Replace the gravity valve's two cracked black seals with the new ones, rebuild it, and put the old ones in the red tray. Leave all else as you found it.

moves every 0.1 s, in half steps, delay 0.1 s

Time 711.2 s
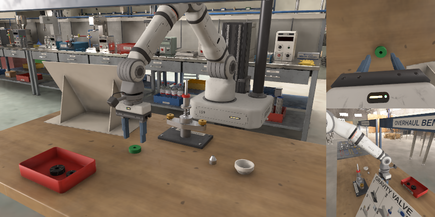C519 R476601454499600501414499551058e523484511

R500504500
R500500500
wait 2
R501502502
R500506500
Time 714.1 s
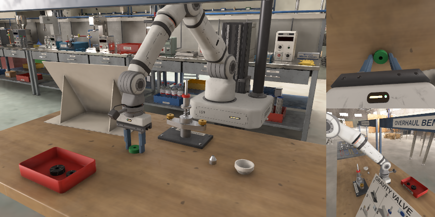C519 R476610455499600501414499551046e520488508

R500500500500500500496
hold
R500498500500500500496
hold
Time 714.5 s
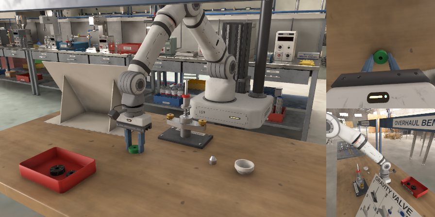C519 R476610455499600501414499551040e520489508

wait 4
R500496500
R500492500
R498484501
R499480503
R501476502
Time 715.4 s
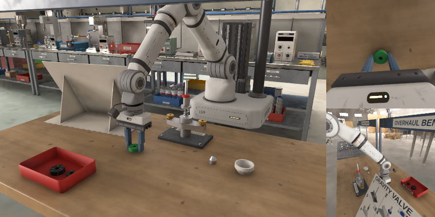C519 R476609455499600501414499551040e521488508

R500472500
R500466500
R502462503
R505460504
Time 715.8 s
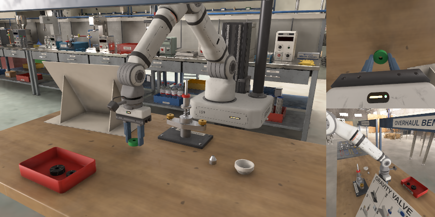C519 R476603455499600501414499551040e522485510

R508458504
R511456505
R513452505
R515452507
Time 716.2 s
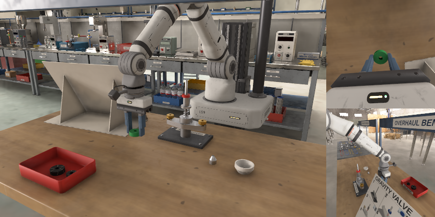C519 R478594456499600501414499551040e526480514

R516452509
R517450510
R517450510
R516450509
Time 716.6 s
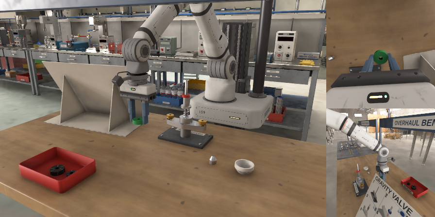C519 R481584457499600501414499551040e530475518

R516452509
R516452509
R517450510
R517450507
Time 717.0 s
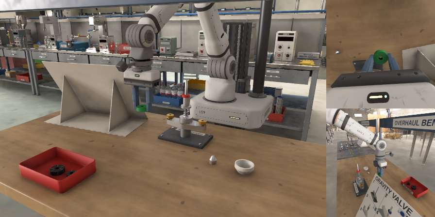C519 R484574459499600501414499551040e535471523

R517452507
R517452507
R518452509
R524454513
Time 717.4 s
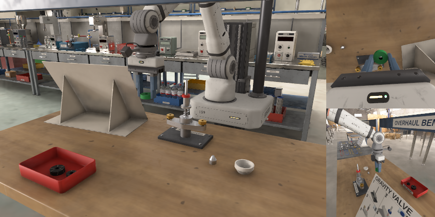C519 R488564461499600501414499551040e540467528

R526458513
R531464517
R534468518
R539472522
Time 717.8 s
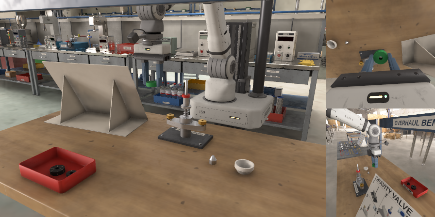C519 R493555464499600501414499551040e545463533

R542476522
R543480524
R544482521
R541484520
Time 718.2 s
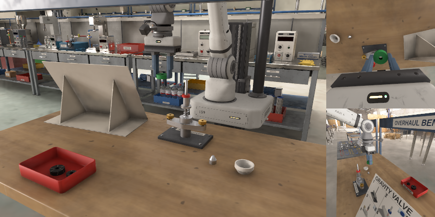C519 R500550468499600501414498551040e551460540

R539486522
R538490520
R537494518
R534500518
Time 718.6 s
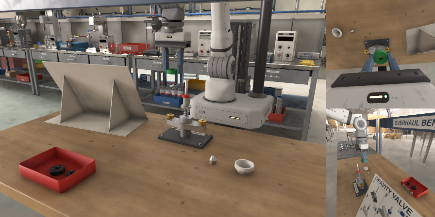C519 R510547473499600501414498551040e557457547

R532504519
R529506517
R527508515
R522508514
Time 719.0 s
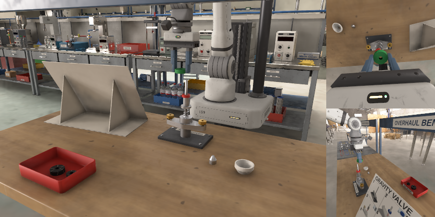C519 R516547476499600501414498551040e560456552

R518506512
R515504507
R511502505
hold
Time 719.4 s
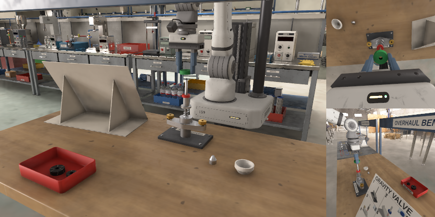C519 R521549479499600501414499551040e562456554

R501500502
hold
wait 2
R500502500
R499506498
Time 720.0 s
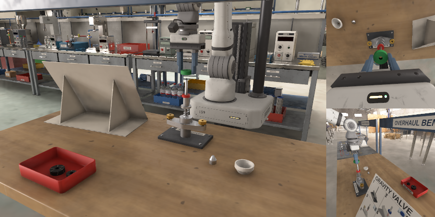C519 R521549479499600501414499551040e563456555

R501508497
R499508498
R500508500
R500508500
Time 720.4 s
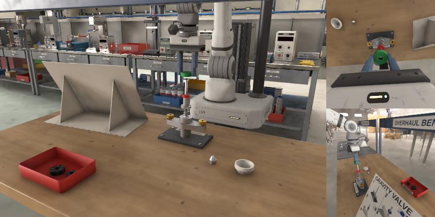C519 R521551479499600501414499551040e562456554

R500506500
R500506500
R500506500
R500506500
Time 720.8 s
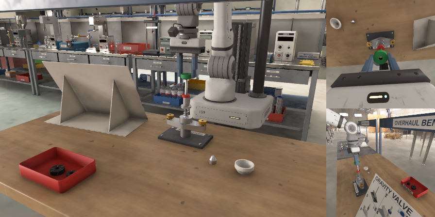C519 R521553479499600501414499551040e562456553

R500506500
hold
R500504500
R500506500
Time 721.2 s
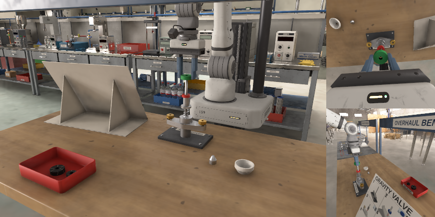C519 R521554479499600501414499551040e562456553

R500506500
R500506500
R500506500
R500506500
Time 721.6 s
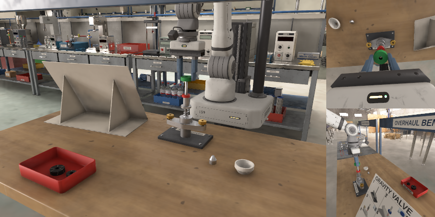C519 R521555479499600501414499551040e561456553

R500506500
R500504500
R500504500
R500506500
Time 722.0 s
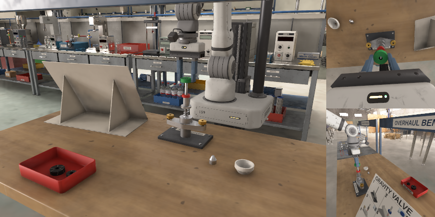C519 R521556479499600501414499551040e561456552

R500506500
R500504500
R500504500
R500506500
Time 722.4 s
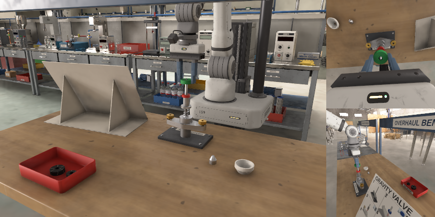C519 R521557479499600501414499551040e561456552

R500506500
R500506500
hold
hold
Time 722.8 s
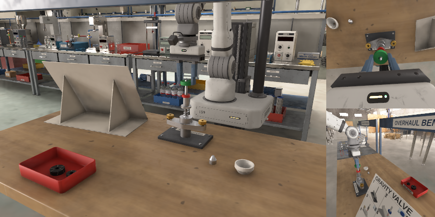C519 R521559479499600501414499551040e561456551

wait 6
R500502500
hold
R500506500
R500508500
R500510500
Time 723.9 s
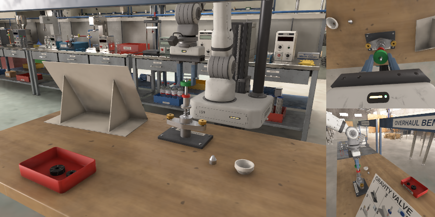C519 R521559479499600501414499551040e560456551

R500510500
R501510502
R500510500
R500510500
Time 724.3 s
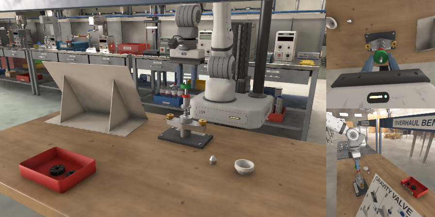C519 R521561479499600501414499551040e560457550

R500510500
R500510500
R498508501
R500508500
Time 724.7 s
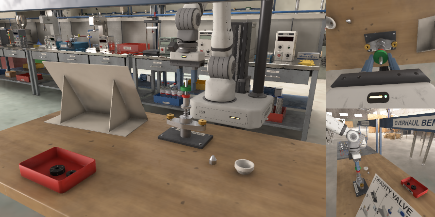C519 R521564479499600501414499551040e559457549

R500508500
R501506502
R500506500
R500504500
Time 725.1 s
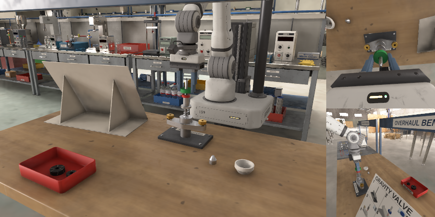C519 R521565479499600501414499551040e559457548

R500504500
R500504500
R500504500
R500504500
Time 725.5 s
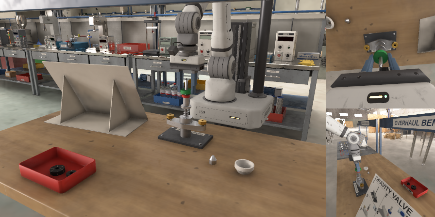C519 R521566479499600501414499551040e559457548

hold
R501502502
R500502500
R500504500
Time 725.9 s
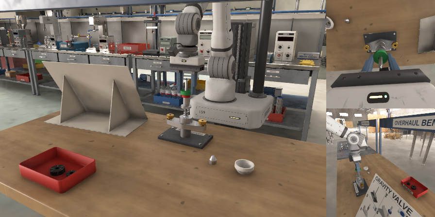C519 R521567479499600501414499551040e559457547

hold
R500502500
R500500500
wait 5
R500500500500500500532
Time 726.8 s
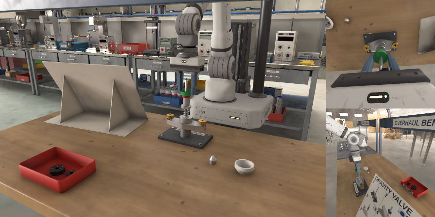C519 R521568479499600501414499551040e558457547

hold
hold
hold
hold
